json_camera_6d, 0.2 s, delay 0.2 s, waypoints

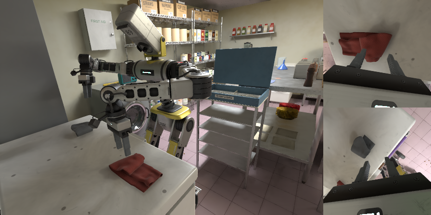R -439 -70 959, 0 98 19, -3 -19 98, 44. L -142 152 594, 12 95 27, -61 -15 78, 62. Base. Camera 1266, -6 -94 -34
{"right": {"position": [-0.439, -0.070, 0.959], "rotation": [-0.999, 0.005, -0.034, -0.035, -0.189, 0.981], "gripper": 0.044}, "left": {"position": [-0.142, 0.152, 0.594], "rotation": [-0.783, 0.257, -0.567, -0.611, -0.149, 0.777], "gripper": 0.062}, "base": [0.000, 0.000, 0.000]}

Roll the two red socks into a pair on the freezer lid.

{"right": {"position": [-0.438, -0.070, 0.959], "rotation": [-0.999, 0.005, -0.034, -0.035, -0.189, 0.981], "gripper": 0.044}, "left": {"position": [-0.144, 0.189, 0.612], "rotation": [-0.795, 0.258, -0.549, -0.579, -0.054, 0.813], "gripper": 0.062}, "base": [0.000, 0.000, 0.000]}
